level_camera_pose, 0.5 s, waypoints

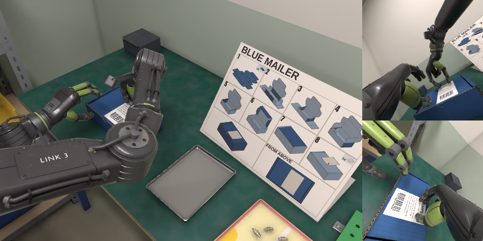R -153 619 736, -1 100 1, -56 -1 83, 32, tips 15 23 125, 23 70 126, 6 71 125, -10 41 64, -21 40 58. L -256 574 676, 55 57 62, -37 82 -44, 51, tips 15 -14 124, 24 -80 125, 7 -80 125, -10 -40 66, -21 -39 60. Base. Camera 1506, 0 69 73, 100 0 0
R462655434499600501444499583032t500500500i500500500m500500500r500500500l500500500 L436644419555557562463582456051t500500500i500500500m500500500r500500500l500500500 B500500500

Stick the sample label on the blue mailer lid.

R456659428499600501444498583034r500500502l500500501 L424632428537570561464571440060t500504500i500496500m500496500r500500501
